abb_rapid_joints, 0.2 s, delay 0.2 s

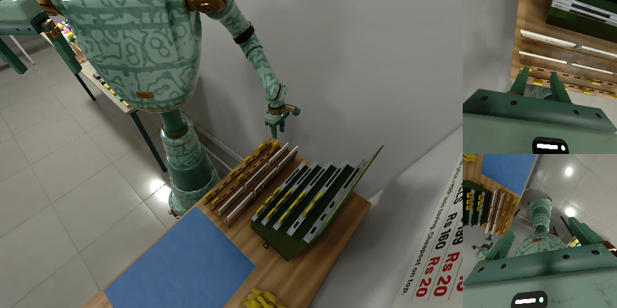R joints 122 25 -93 106 -96 112 -136, 341 -65 715, 0 0 -100, 0 -100 0, 110. L joints -48 16 32 107 48 -69 44, 84 507 209, 16 18 -97, 74 -67 0, 43. Torso joints 711. Base. Camera 728 337 959, -57 -4 -82, -3 100 -3
T_ROB_R: MoveAbsJ [122.0,24.6,-93.2,105.9,-95.9,112.2,-135.6], vmax, fine, tool0;
T_ROB_R: g_MoveTo 110.0;
T_ROB_L: MoveAbsJ [-47.8,15.8,31.8,107.0,47.8,-68.6,43.9], vmax, fine, tool0;
T_ROB_L: g_MoveTo 42.7;
Set_torso [711.3];
Set_base [0.0,0.0,0.0];

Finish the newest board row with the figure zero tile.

T_ROB_L: MoveAbsJ [-44.0,15.5,27.4,86.7,44.2,-48.7,30.1], vmax, fine, tool0;
Set_base [0.1,0.0,0.0];
